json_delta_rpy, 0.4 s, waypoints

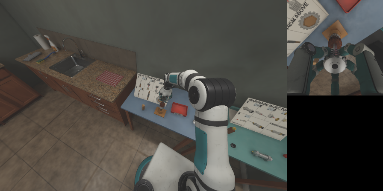R 550 352 265, 0 -1 -100, -100 -10 0, 42, tips 0 -28 146, 26 -8 145, 17 23 145, -18 24 146, -28 -8 146. Base. Camera 7 230 982, 52 33 -79, 54 -84 0

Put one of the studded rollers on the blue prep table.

{"arm": {"position": {"x": -4.8, "y": -22.5, "z": 7.3}, "rotation": {"roll": -0.1, "pitch": 0.1, "yaw": -1.5}, "grip": 0.17, "thumb": {"thumb_x": 0.0, "thumb_y": 32.6, "thumb_z": -21.7}, "index": {"index_x": -41.2, "index_y": 13.5, "index_z": -32.3}, "middle": {"middle_x": -26.9, "middle_y": -35.1, "middle_z": -32.0}, "ring": {"ring_x": 27.6, "ring_y": -37.7, "ring_z": -35.3}, "little": {"little_x": 44.0, "little_y": 11.1, "little_z": -34.0}}}
